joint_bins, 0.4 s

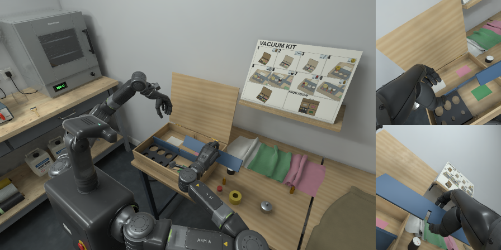R joints 90 67 -78 143 5 -77 84, 513 -216 216, 76 0 -65, 65 -1 76, 50, tips 15 12 124, 24 77 125, 6 77 125, -10 43 56, -22 42 51. L joints 109 28 -58 84 80 -100 54, 553 96 303, -17 -23 -96, -98 9 15, 37, tips 15 -21 124, 21 -73 125, 4 -73 125, -12 -74 122, -27 -76 110. Torso joints 185. Base. Camera -85 -551 903, 63 49 -60, 58 -81 -6

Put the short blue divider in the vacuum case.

112 88 116 117 66 103 135 94 128 128 128 128 128 128 128 128 128 128 128 128 128 128 128 138 106 113 109 122 126 128 100 128 128 128 128 128 128 128 128 128 128 128 128 128 128 128 128 128 128 128
